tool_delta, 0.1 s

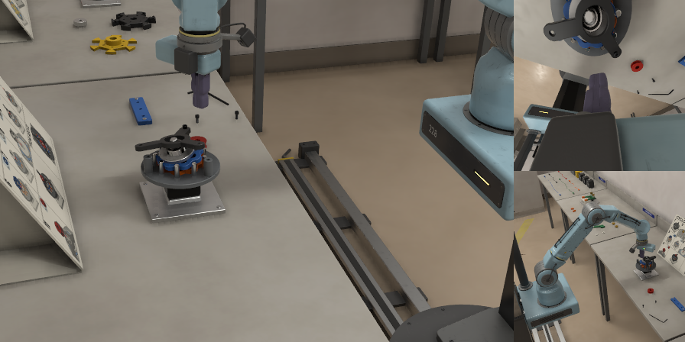R -77 579 1246, 0 100 0, -79 0 61, 0. Base. Camera 743, 1 49 87, 100 -2 0

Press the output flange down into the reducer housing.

R505496502500500516501 B500500500
